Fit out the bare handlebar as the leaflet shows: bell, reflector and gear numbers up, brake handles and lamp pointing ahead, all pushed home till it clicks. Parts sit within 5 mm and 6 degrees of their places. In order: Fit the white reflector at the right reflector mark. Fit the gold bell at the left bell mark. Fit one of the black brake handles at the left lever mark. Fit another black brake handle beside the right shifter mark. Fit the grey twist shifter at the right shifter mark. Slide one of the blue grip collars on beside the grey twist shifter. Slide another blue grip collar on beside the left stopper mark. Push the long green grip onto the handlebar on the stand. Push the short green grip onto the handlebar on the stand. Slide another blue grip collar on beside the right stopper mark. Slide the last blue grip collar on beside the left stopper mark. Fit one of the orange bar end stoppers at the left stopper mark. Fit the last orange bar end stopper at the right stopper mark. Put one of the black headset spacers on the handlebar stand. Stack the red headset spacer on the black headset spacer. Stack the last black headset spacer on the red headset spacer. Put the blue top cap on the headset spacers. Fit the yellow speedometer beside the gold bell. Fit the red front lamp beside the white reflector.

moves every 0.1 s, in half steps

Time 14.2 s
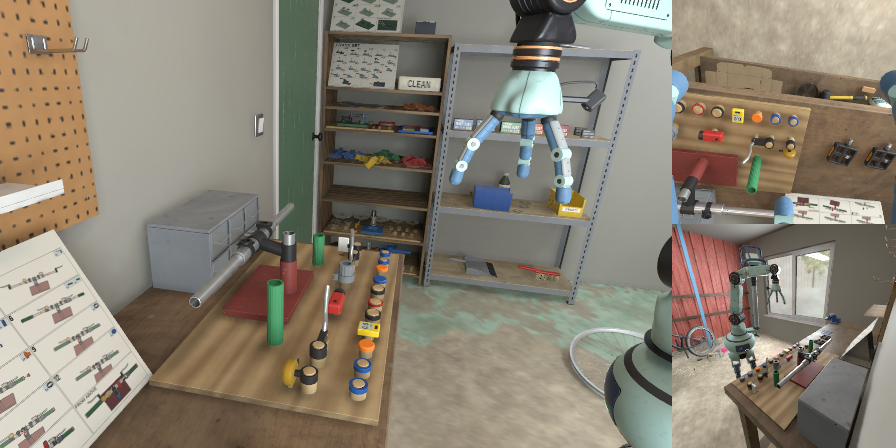C520 R561537402501600500446501416142t500418647i571541647m429541647e644486427

hold
B501499501
B503497502
B506493504
B510489506
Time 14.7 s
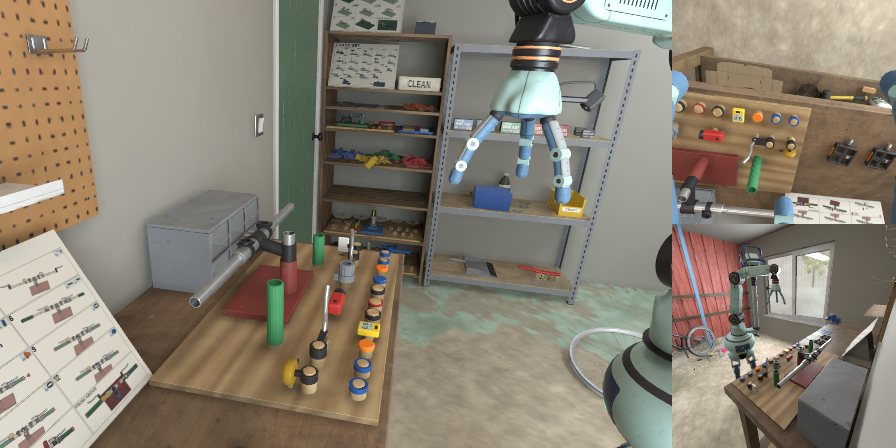C520 R561537403501600500447501415142t500418647i571541647m429541647e643486429

B514486508
B516483510
B519480511
B522477513
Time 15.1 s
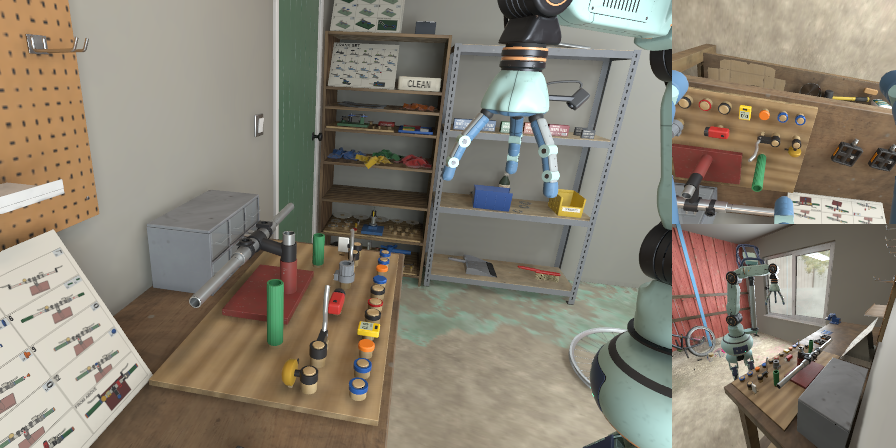C520 R560537409501600500449501414142t500418647i571541647m429541647e641486438

B524474515
B527472517
B529470518
B531468519
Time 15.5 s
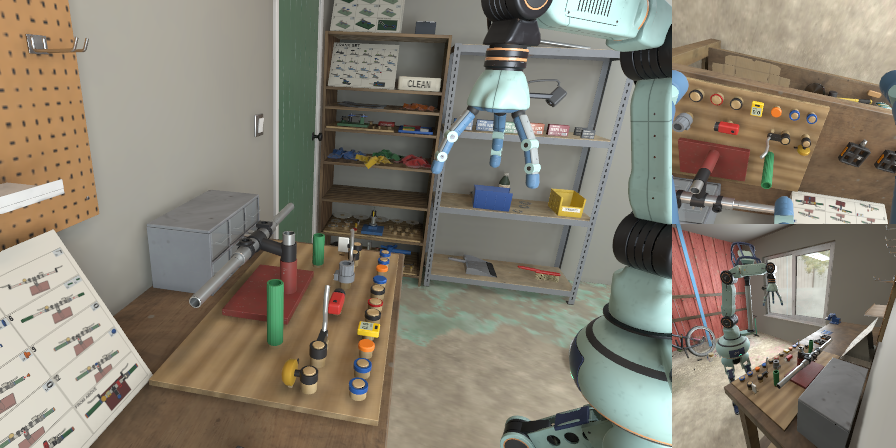C520 R558537422501600500454501411142t500418647i571541647m429541647e637486454

B532466519
B533465520
B535464521
B536463522
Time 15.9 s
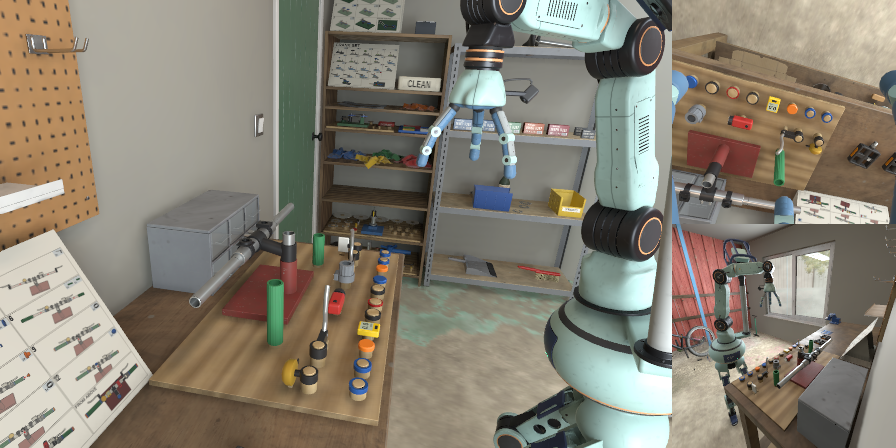C520 R554537436501600500459501409142t500418647i571541647m429541647e631486473

B536462522
B536462522
B536462522
B536463522
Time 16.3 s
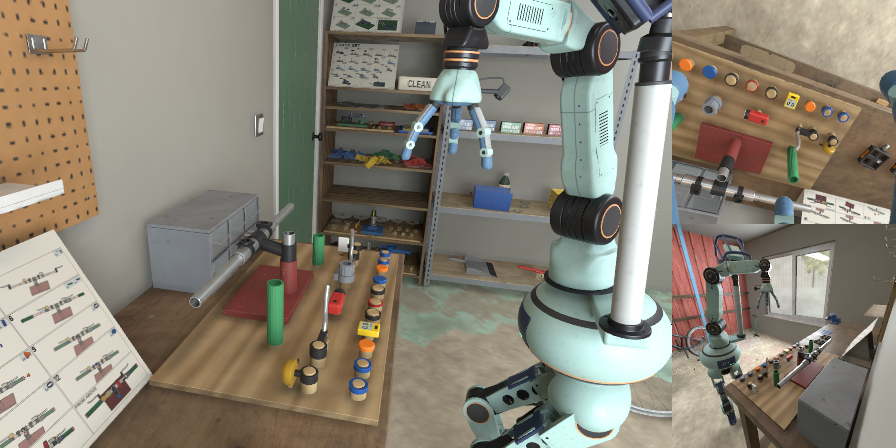C520 R549537452501600500466501406142t500418647i571541647m429541647e624486494

B536464522
B535464521
B533466520
B531467519
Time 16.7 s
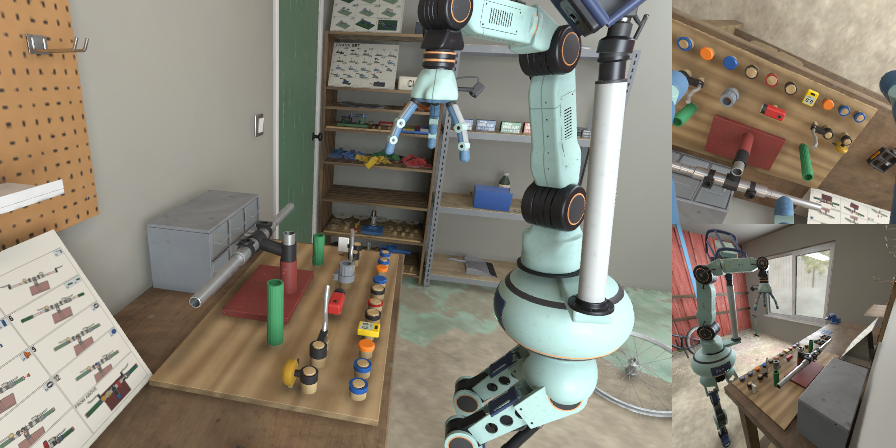C520 R543537466501600500472501404142t500418647i571541647m429541647e615486513

B529469518
B527471517
B525474515
B522477513
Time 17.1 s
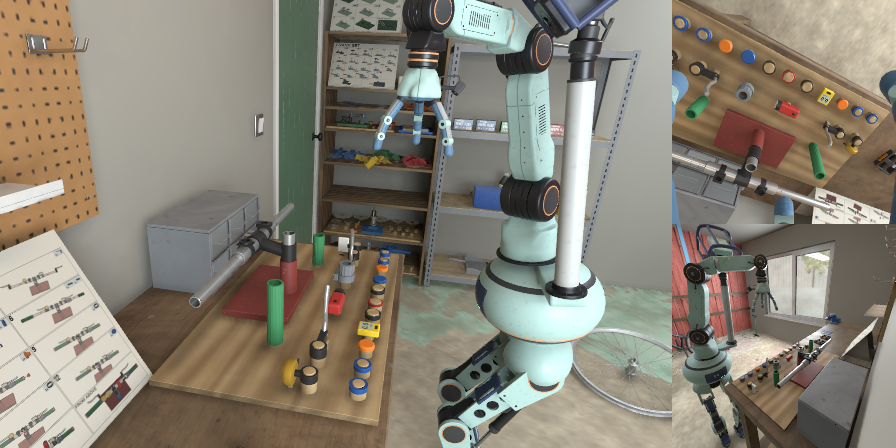C520 R537537477501600500477501403142t500418647i571541647m429541647e607486527

B520480512
B517482511
B513485509
B510489506
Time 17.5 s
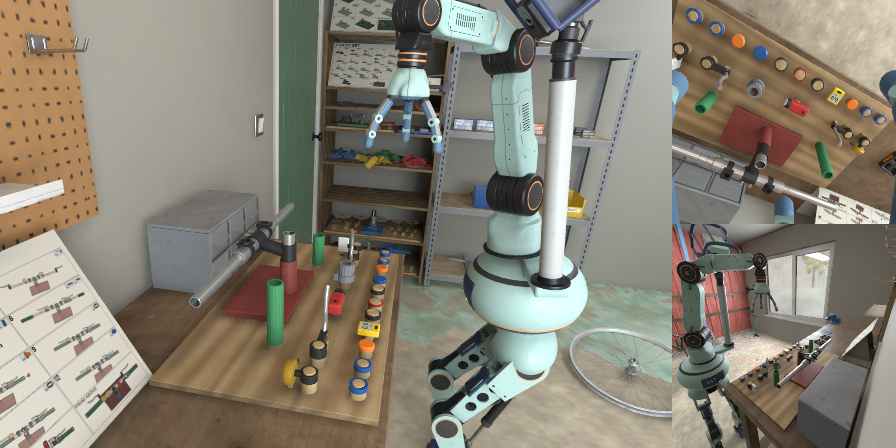C520 R533537484501600500480501402142t500418647i571541647m429541647e602486536

B508492504
B505495503
hold
hold
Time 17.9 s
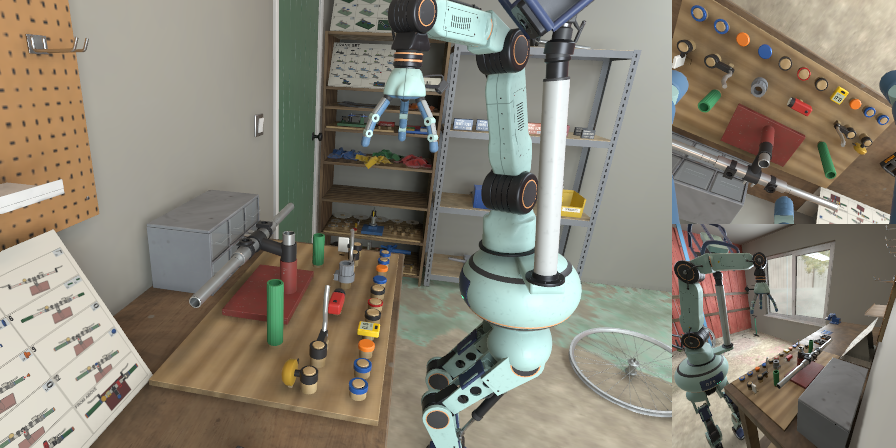C520 R532537486501600500481500402142t500418647i571541647m429541647e600486539

hold
hold
hold
hold
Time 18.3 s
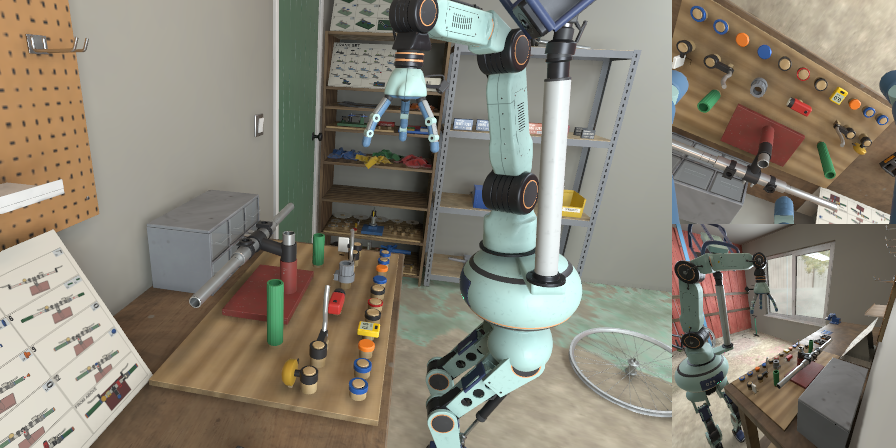C520 R533537485501600500481501402142t500418647i571541647m429541647e600486539

hold
R492508506503514497500t500503500i497498500m503498500
R483516517505534494500t500512500i490494500m510494500
R467528530508558491500i490494500m510494500
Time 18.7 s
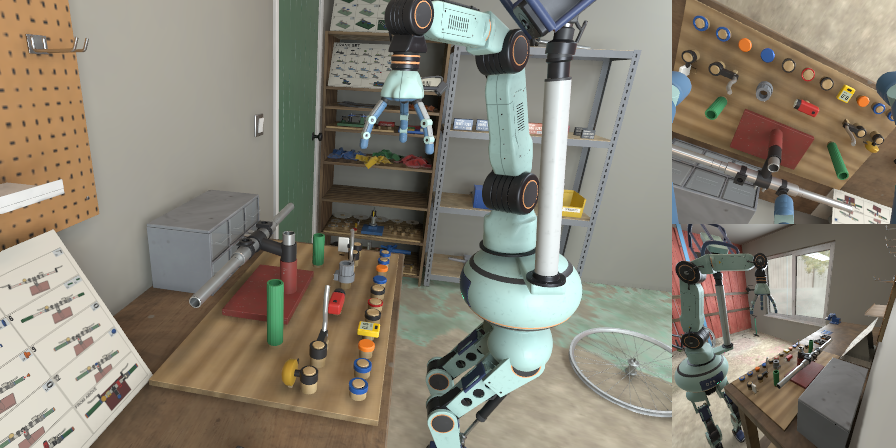C520 R532538487502600502473502404142t500420647i569540647m431540647e598487538

R459538541510576488500t500510499i491495499m509495499
R456546549515586486500t500507499i491495499m509495499
R454548550516588487500t500506500i490495500m510495500
R456550555519588487500t500505500i489494500m511494500
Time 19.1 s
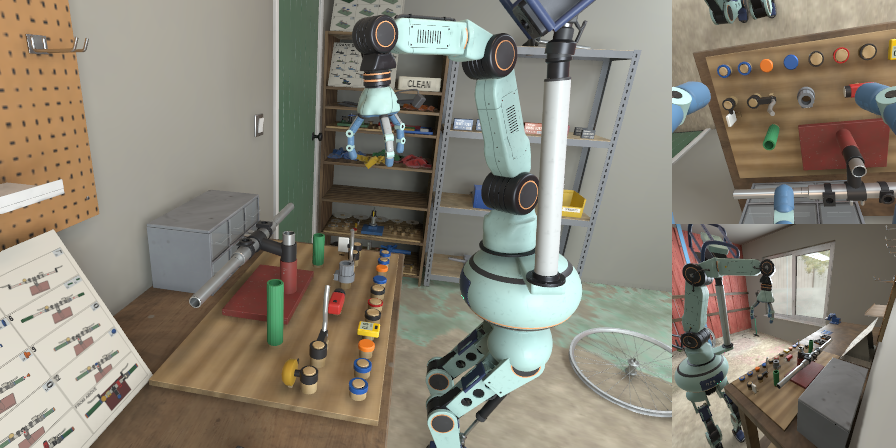C520 R522548497516599506421516441111t500435646i554531646m446531646e589490535

R458554559522590487500t500506500i489494500m511494500
R461556561523590488500t500507500i490494500m510494500
R464558561523586488500t500508500i490494500m510494500
R468562565525586490500t500509500i491494500m509494500
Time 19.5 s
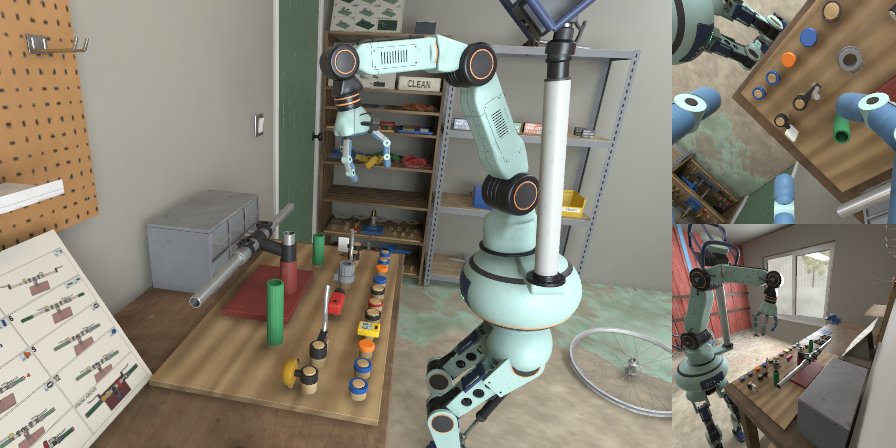C520 R514560511531595507405530508087t500443646i542524647m458524647e577496535

R471566568526584488500t500509500i496497500m504497500
R474572570529586488500t500509500i496498500m504498500
R477576573532586488500t500511500
R483584575532584488500t500507500i488493498m512493498
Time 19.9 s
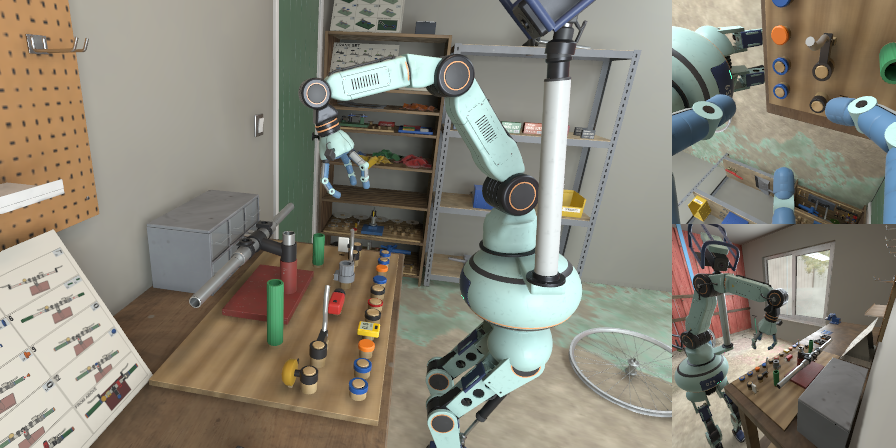C520 R509576526543590503435530570071t500454646i536521647m464521647e566503539

R489594575532582488500i499499500m501499500
R496600573532578488500t500509499i490494498m510494498
R501602567529570488500t500501500i505503501m495503501
R509602557526560491500
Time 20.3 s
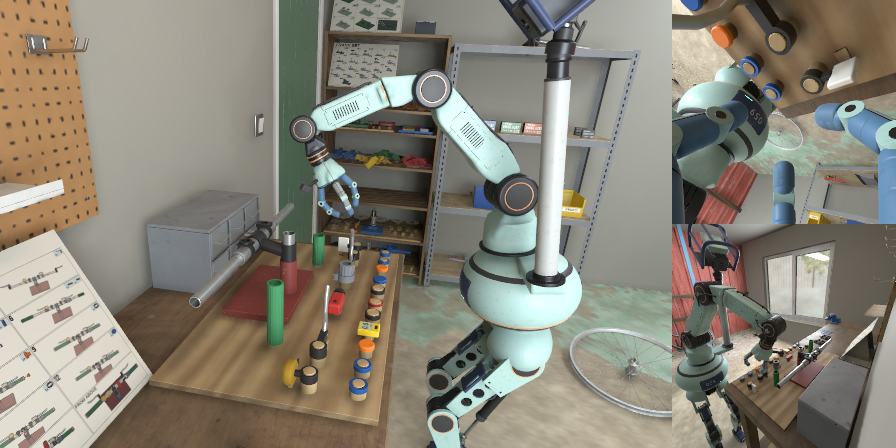C520 R508597542552585495488514598054t500462646i529517646m471517646e556511546

R517600548522550493500
R517578533517534496500
R512554520511522499500
R506526508
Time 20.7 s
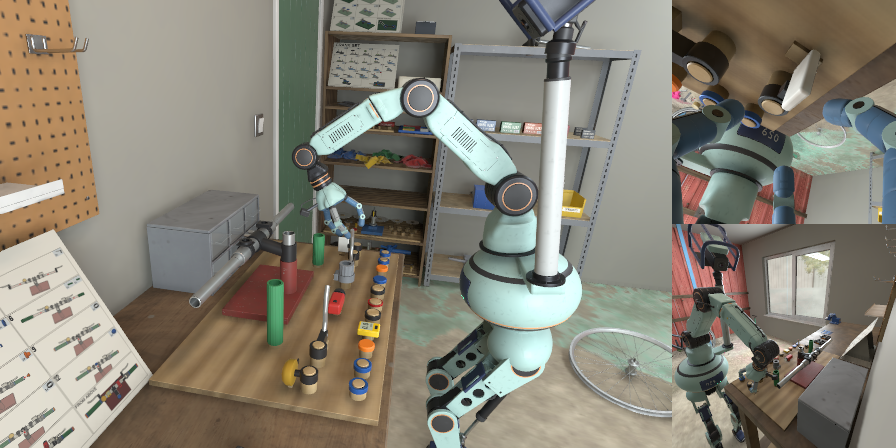C520 R511614549554584490517500598066t500459646i535520647m465520647e552517551

R502506501502502501500
hold
hold
R511512499
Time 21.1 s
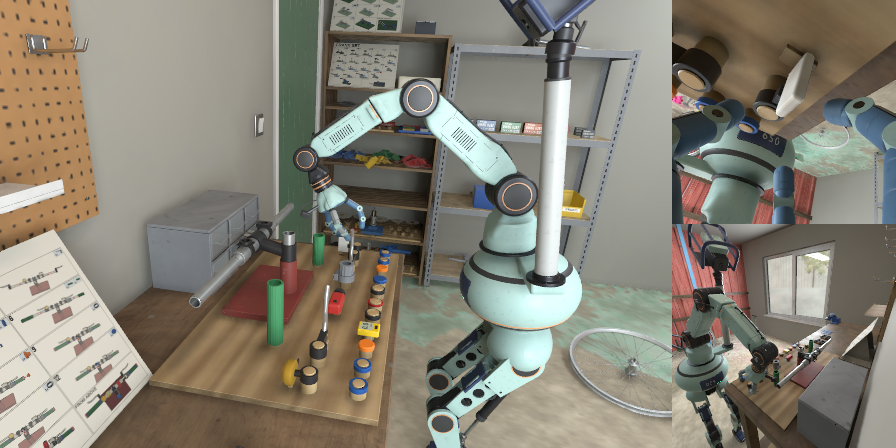C520 R511616550553584490518500598066t500459646i536520647m465520647e552517551

R523526498500500497500
R527532496
R524532497
R518522497
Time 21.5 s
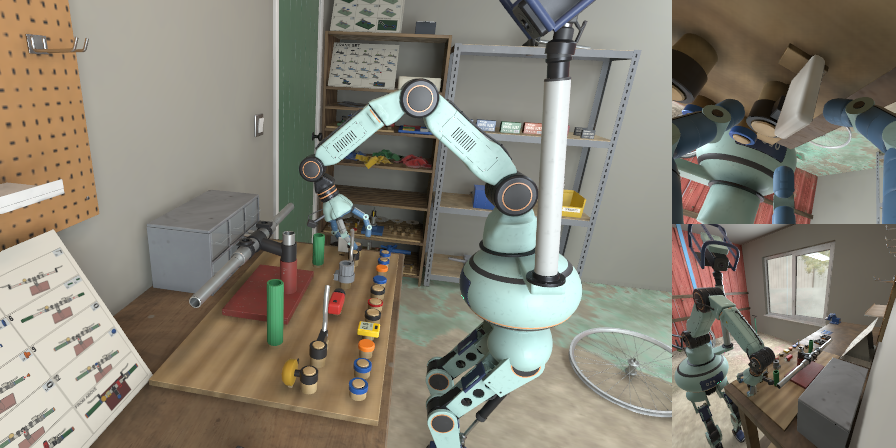C520 R517622549555583490519500598066t500459646i536520647m465520647e552517551

R510512498
R503506500
hold
hold
Rt500506500i495497500m505497500
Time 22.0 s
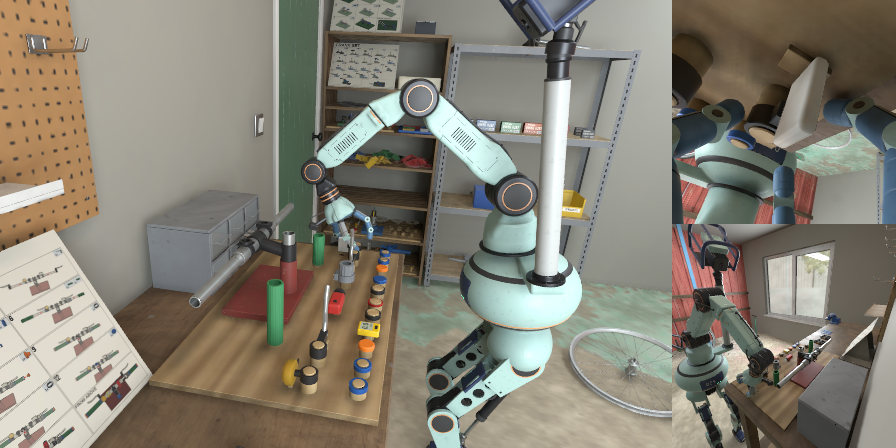C520 R518624549555583490519500598066t500459646i536520647m465520647e552517551

Rt500512500i489494500m511494500
Rt500512500
Rt500499500i489494500m511494500
Ri489494500m511494500
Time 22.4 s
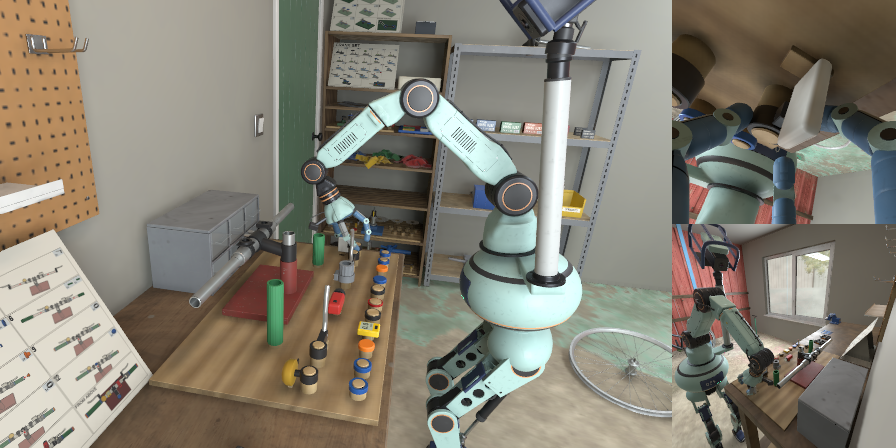C520 R518623548555583490519500598047t500466647i526515647m474515647e552517551

R500500503i489494500m511494500
Ri489493500m511493500
Rt500503500i498498499m502499499
Rt500512498i492495495m508495495
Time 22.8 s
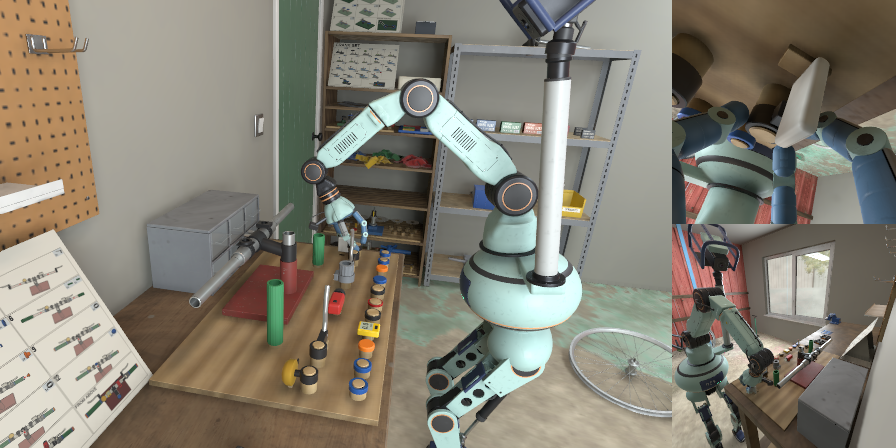C520 R518623549555583490519500598030t500463647i514508647m486508647e552517551

Rt500520494i484491489m516491489
Rt500523492i479488486m521488486
Rt500522492i483489489m517490489
Rt500522492m515489490
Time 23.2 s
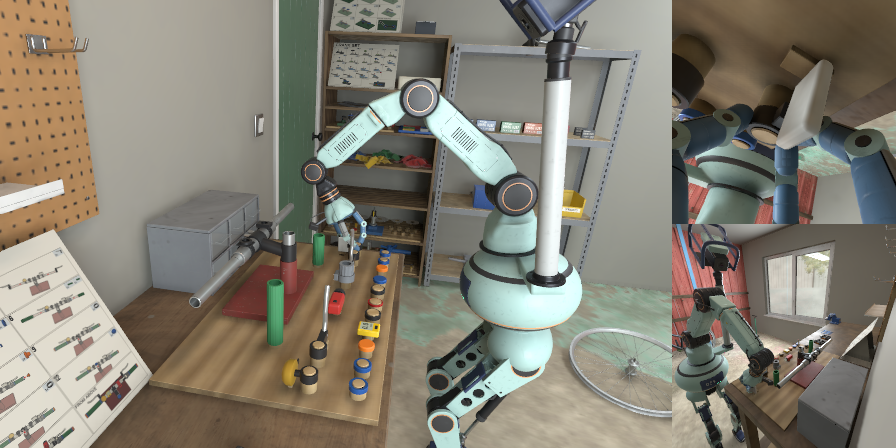C520 R518623549555583490518500598020t500466646i509507643m493507643e552517551

Ri486488490m511489492
Rm510489492
hold
hold
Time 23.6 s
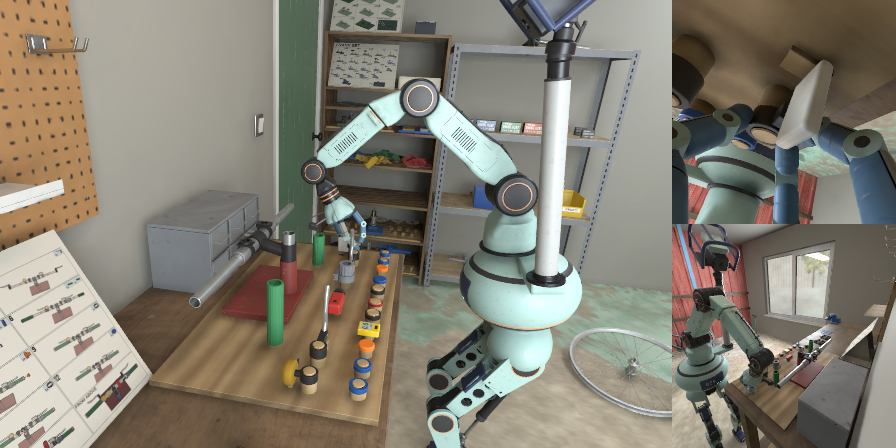C520 R518623549554583490518500598019t500466647i508507644m494506643e552517551

R500492503
R500484503i487487490m510488492
R497472503497500500500
R495462506492496501500i488486489m509487492
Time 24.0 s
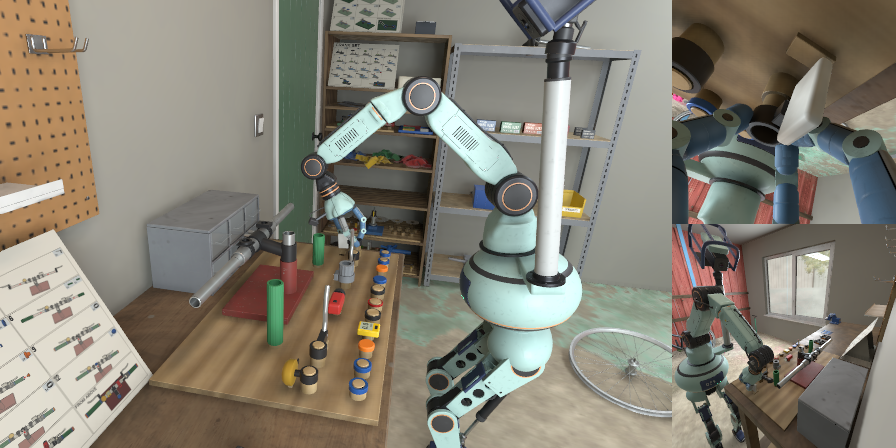C520 R518620549554583489518501598019t500466647i508506644m494506643e553515551

R484456510479490506500
R470456514463482513500
R459460520452474519500
R451462527445470527500m508487493
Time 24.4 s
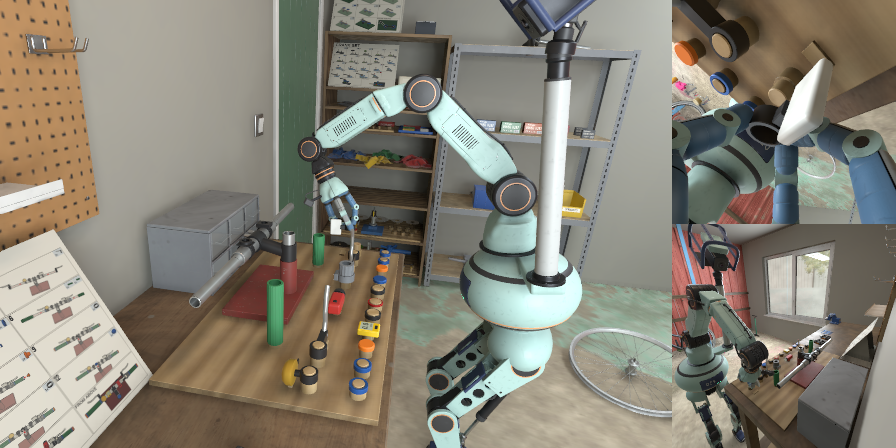C520 R510610552547583472501531595019t500466647i508506644m494506643e555514556

R450466528444470531500
R447468528445470537500i489485490m507487493
R447472528448470542500
R446476530453470546500
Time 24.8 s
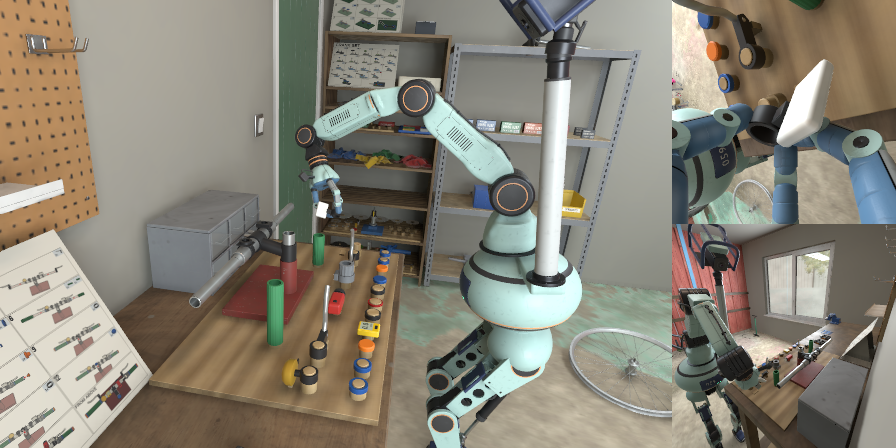C520 R498603557532579448466561572019t500466647i508506644m493506643e554517565

R444478529457470550500
R443482527462472554500
R442484524463474558500t500523491i490485490m507487493
R441486523466476561500
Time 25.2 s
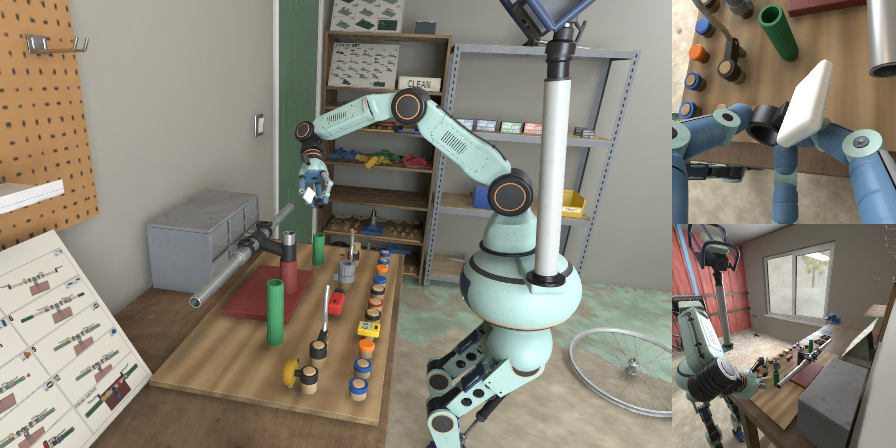C520 R486599562516572433433558546019t500466647i508506644m493506643e552523573

R439492519472478563500
R436496514475478566500
R436500504480480567500i491484490m506487493
R442504497484484562500
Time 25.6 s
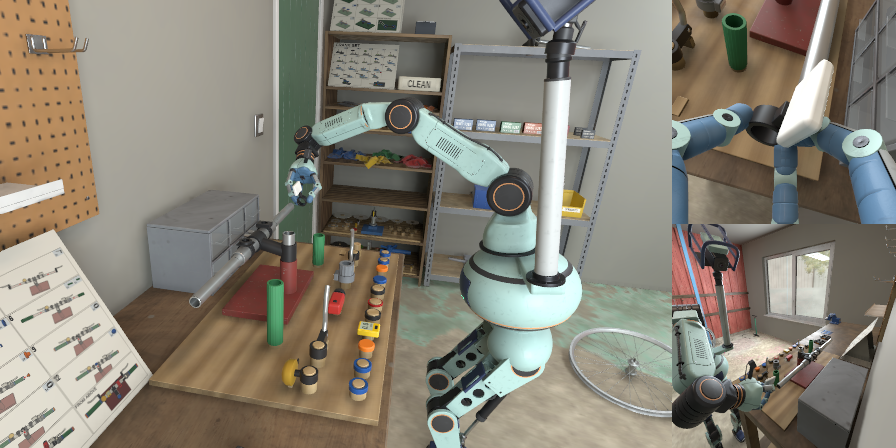C520 R470597565493559420404519522019t500466647i508506643m493506643e549531578

R458504493490490549500m505487494
R472504492494494532500
R487502494497498516500i492484491
hold
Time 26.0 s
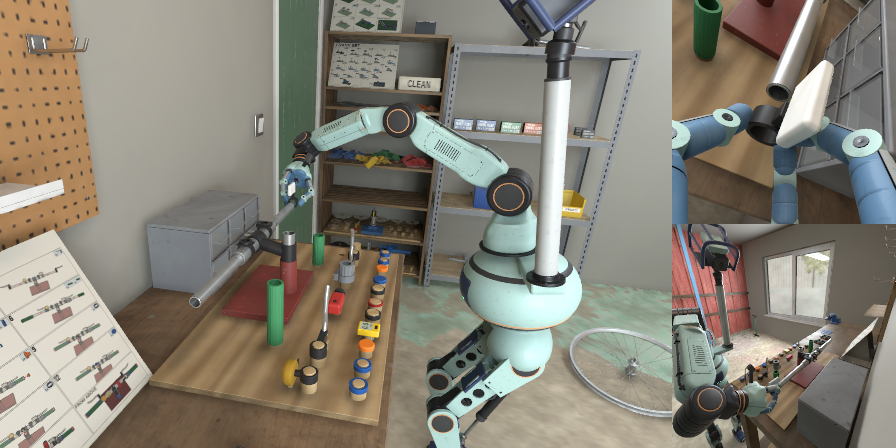C520 R464598564485554417402499518019t500466647i508506643m493505643e547534579

hold
R500500500500500500500
Ri493484491m504487495
hold
R501500496497498500500
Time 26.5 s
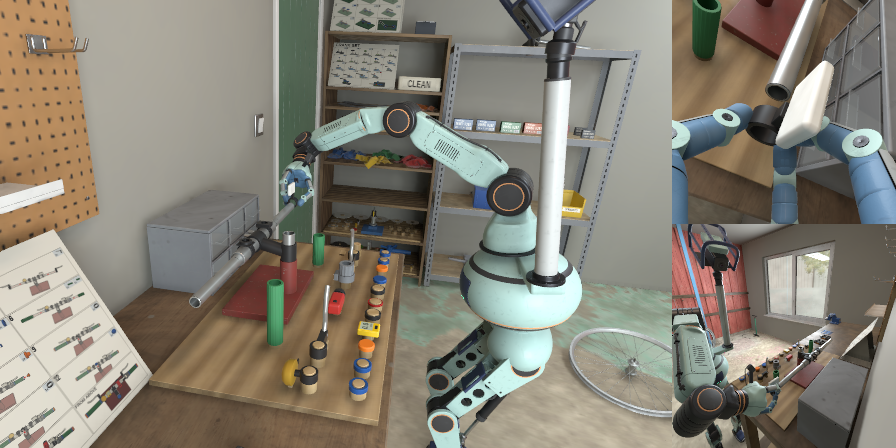C520 R464598564484554417402499518019t500466647i508506643m492505643e547534579

R501502490497496500500
R497504485497494500500
R497502482496494502500
R497502485496494502500
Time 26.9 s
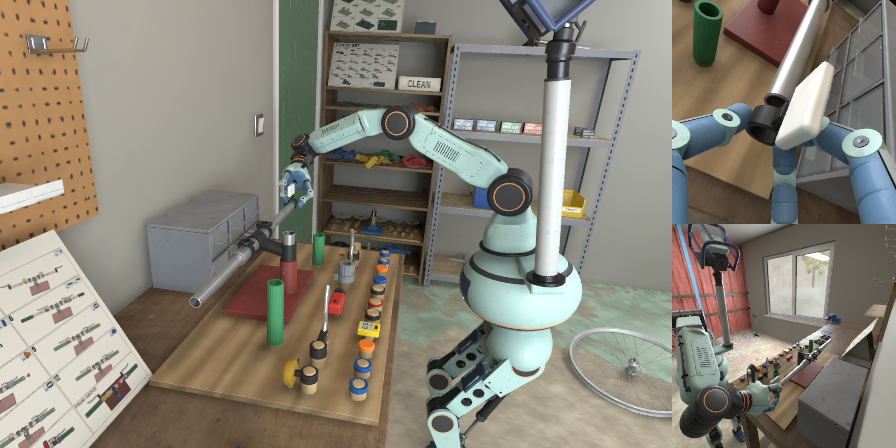C520 R464598561487552415401499514019t500466647i508506643m492505643e546536579

R499502489497496500500
R500502494497498500500i494484492m504487494
hold
hold
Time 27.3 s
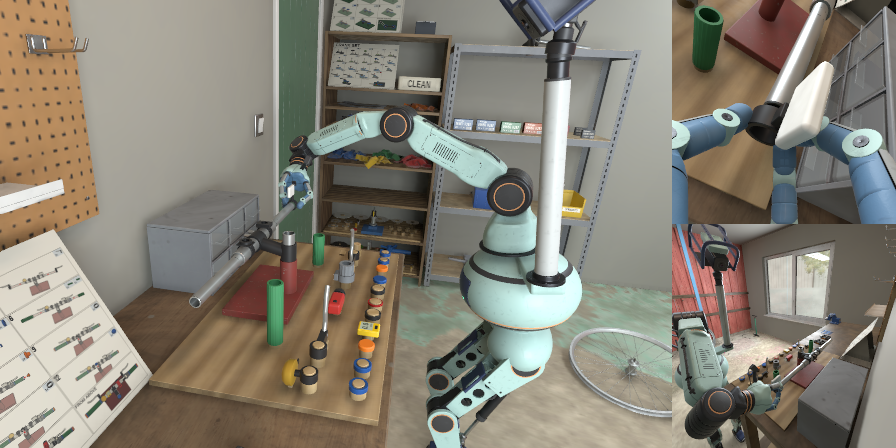C520 R464599559489550414401499512019t500466647i508506643m492505643e545537578

hold
hold
R500498497503500500500
R498498496
R498498493503500500500
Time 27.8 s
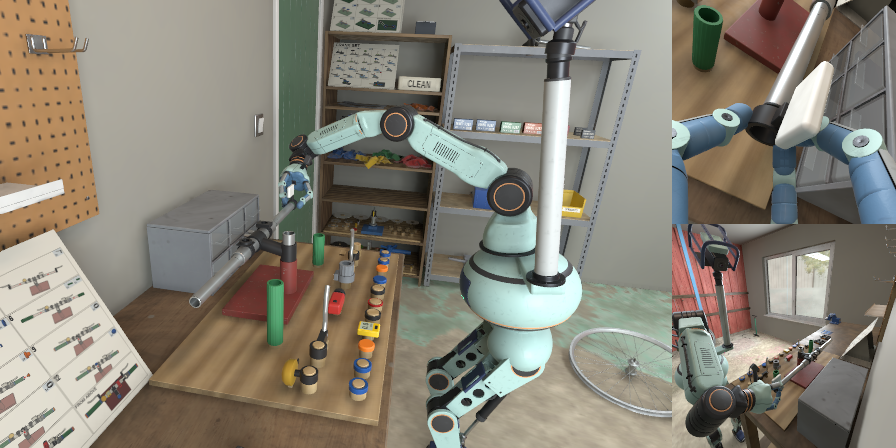C520 R464598559489551415401499512019t500466647i508506643m492505643e545536578

R499500492
R499500492
R499500492
R498500490
